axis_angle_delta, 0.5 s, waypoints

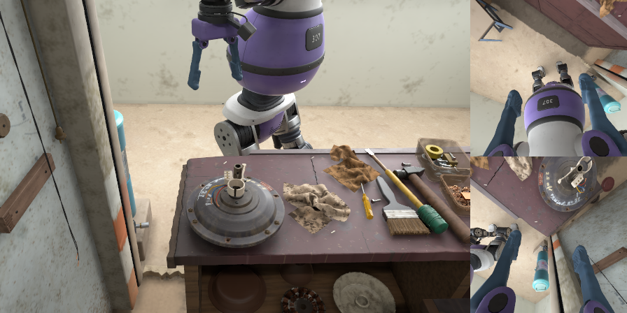R 323 -681 1126, 5 -3 -100, -28 -96 2, 91. L 372 -59 1232, 0 0 -100, 0 -100 0, 100. Camera 829 -1208 1467, -51 61 -60, 74 67 4

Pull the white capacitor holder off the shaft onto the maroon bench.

right position: 8.5 -3.8 -2.7; rotation: -0.09 -0.22 -0.97 14.4; gripper: 8.2
left position: 0.0 0.0 0.0; rotation: 0.59 0.79 0.16 0.1
